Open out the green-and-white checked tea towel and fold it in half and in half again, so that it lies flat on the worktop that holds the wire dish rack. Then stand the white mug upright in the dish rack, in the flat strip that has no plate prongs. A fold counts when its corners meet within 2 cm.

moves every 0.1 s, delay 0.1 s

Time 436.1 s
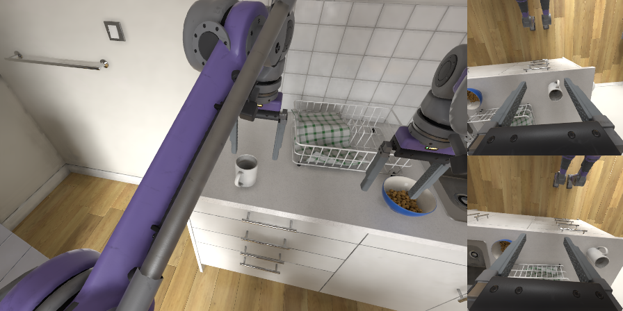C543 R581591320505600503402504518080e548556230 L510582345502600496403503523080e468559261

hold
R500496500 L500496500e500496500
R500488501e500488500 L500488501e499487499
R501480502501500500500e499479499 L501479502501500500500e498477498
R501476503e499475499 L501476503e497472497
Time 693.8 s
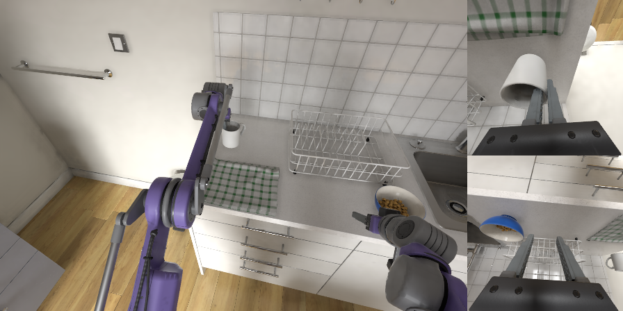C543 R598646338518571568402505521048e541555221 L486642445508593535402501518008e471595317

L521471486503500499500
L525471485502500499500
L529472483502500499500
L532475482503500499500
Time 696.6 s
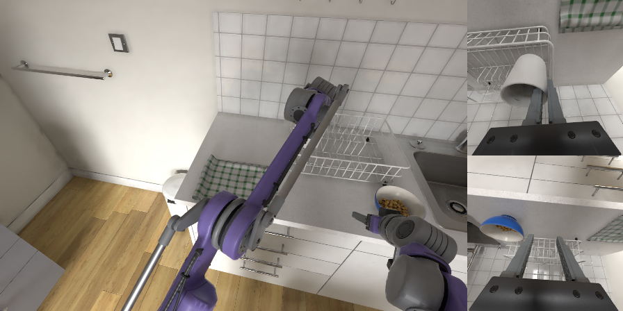C543 R598646338518571568402505521048e541555221 L560621419510588547402501519008e500592304

L503513501
L504517502498500500500
L505520502498500500500
L505521503498500500500
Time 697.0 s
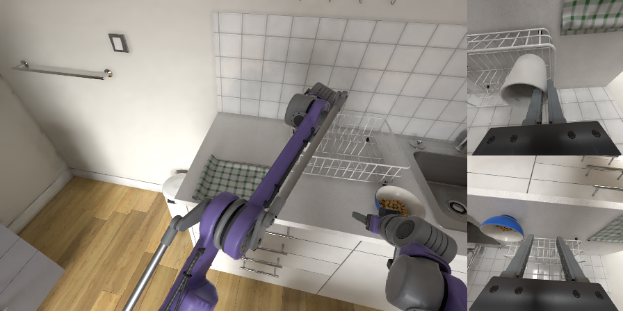C543 R598646338518571568402505521048e541555221 L561627419510589546402501519008e501594305

L504521503498500500500
L503521503498500500500
L503521502498500500500
L503520502497500500500
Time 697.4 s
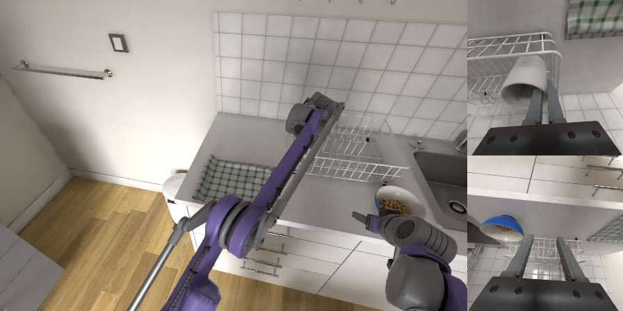C543 R598646338518571568402505521048e541555221 L563635421509590543402501519008e503599307

L502518502
L502515501498500500500
L501512500
L501510501499500499500
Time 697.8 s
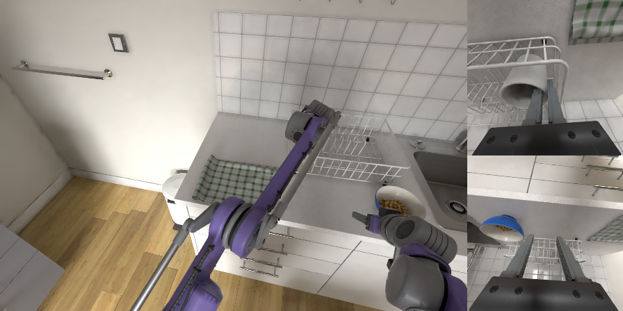C543 R598646338518571568402505521048e541555221 L564645422508591540402501519008e504604309

L501508501499500499500
L500506501
L500504500499500500500
L500502500
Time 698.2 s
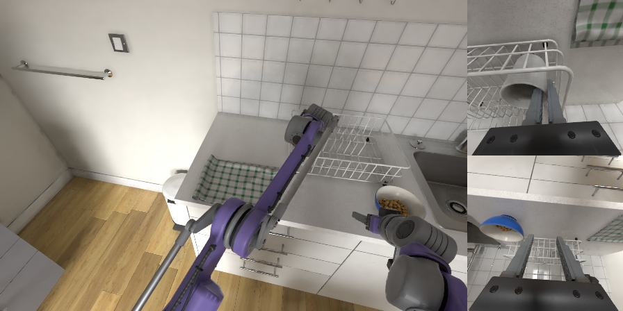C543 R598646338518571568402505521048e541555221 L564649422509592538402502519008e504606310

hold
hold
hold
L500500500
hold
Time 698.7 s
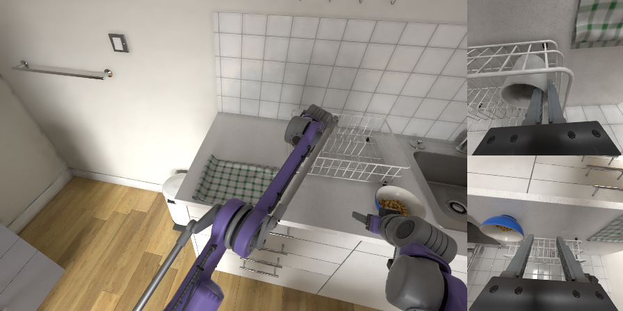C543 R598646338518571568402505521048e541555221 L564650422509592538402502519008e505607311

L501501500
L501501500
L501502499
L501501500499500500500
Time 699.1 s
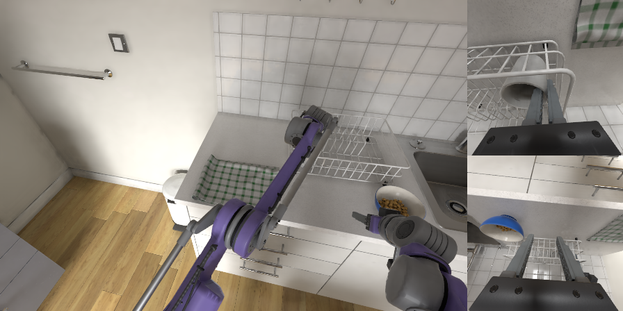C543 R598646338518571568402505521048e541555221 L565651423509592538402502519008e505607311

L500501500
hold
hold
hold
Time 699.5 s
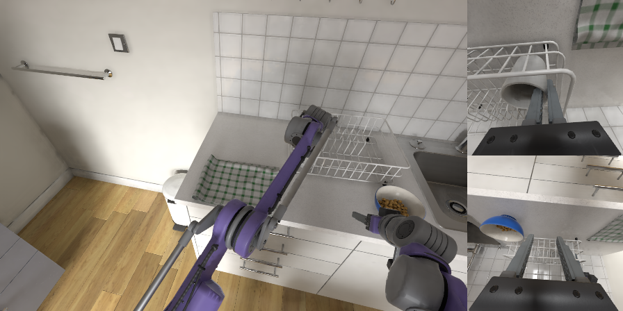C543 R598646338518571568402505521048e541555221 L565651423509593537402502519008e505609311

L500501500501500501516
hold
hold
hold
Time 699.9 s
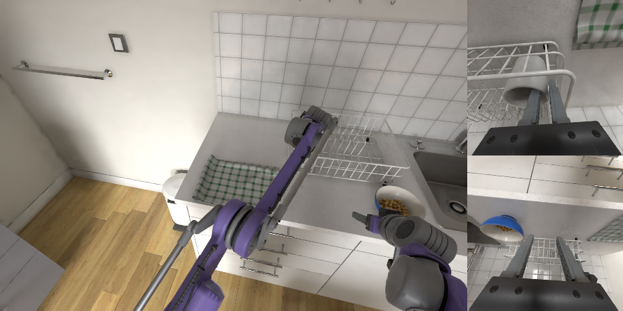C543 R598646338518571568402505521048e541555221 L565651423508592537402502518015e505608311

hold
hold
L500498500
R500500500500500500504 L500495499
L500491496
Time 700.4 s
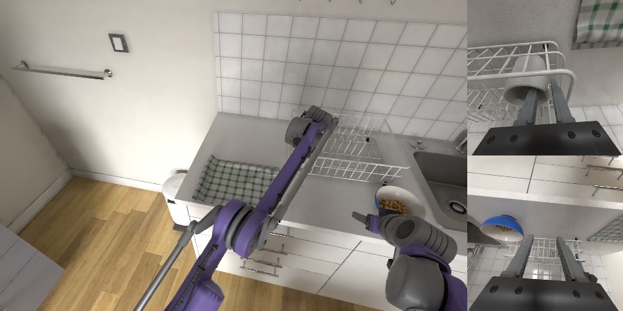C543 R598646338518571568402505521048e541555221 L565651422508592537402501519024e505608311

L500488493
L499485492
L498482491500500500504
L498479490501500500500
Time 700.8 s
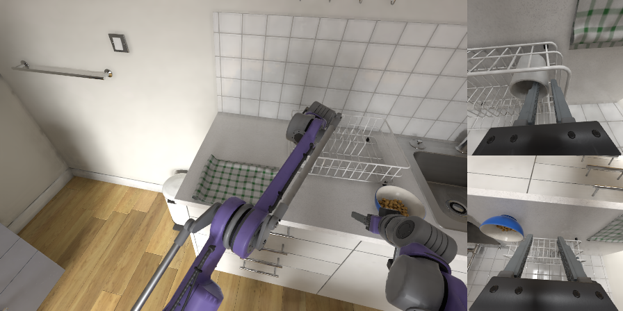C543 R598646338518571568402505521052e541555221 L564645420508592538402501519024e504604309

R500500500500500500503 L498477488503500499500
L497476486504500499500
R500500500500500500504 L495475484504500499507
R500500500 L489476482504501499500
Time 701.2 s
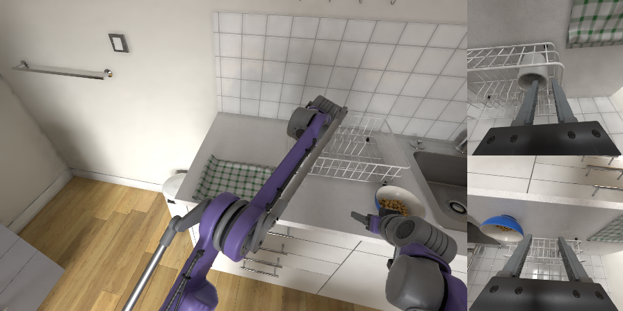C543 R598646338518571568402505521059e541555221 L563635414509591542402501519034e501591303

R500500500500500500503 L482478479504501499508
L472479477505501499500
R500499500500500500504 L465481477505501499508
L460485478504500500500
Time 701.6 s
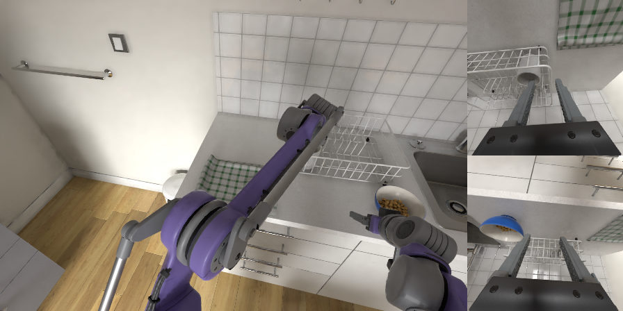C543 R598646338518571568402505521066e541555221 L554626404511587548402501520049e491574290

R500500500 L458489479504500500504
L458493481503501500500
R500500500500500500503 L458497483502501499503
L455499484502501500500
